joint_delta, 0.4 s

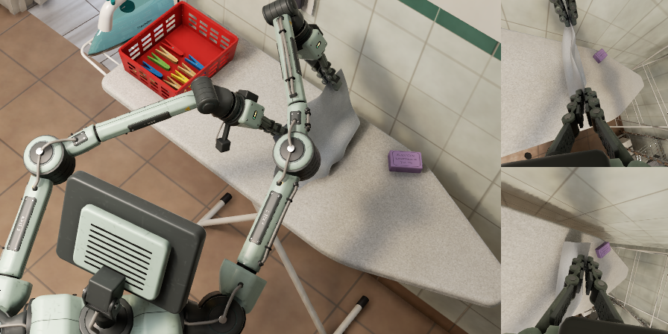R joints 118 32 -116 39 75 -113 33, 634 -528 1043, -21 -58 -79, -59 -57 57, 4. L joints 105 -14 -77 62 -76 58 -135, 493 -388 1046, 6 -73 -68, -58 -58 57, 3. Torso joints 270. Camera -446 -124 2397, 53 -11 -84, -10 -99 7

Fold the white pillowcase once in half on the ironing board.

R470473513465505511507503 L481523489516493498483503
